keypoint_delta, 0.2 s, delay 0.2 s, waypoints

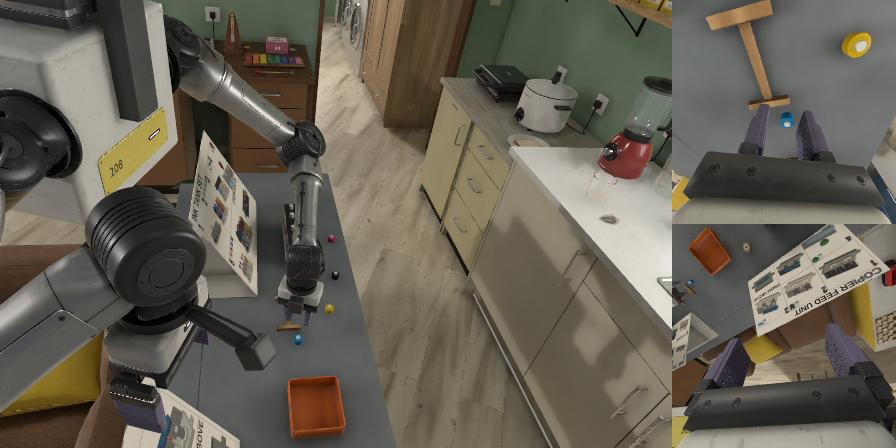R -125 430 276, 0 100 0, -20 0 -98, 94. L 1 873 737, 0 100 0, 97 0 -23, 36. Base. Camera 1791, 7 62 78, 99 -10 0

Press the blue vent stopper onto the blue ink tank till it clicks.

R500500500500500501500500500 L503524462502500506500501493 B500500500
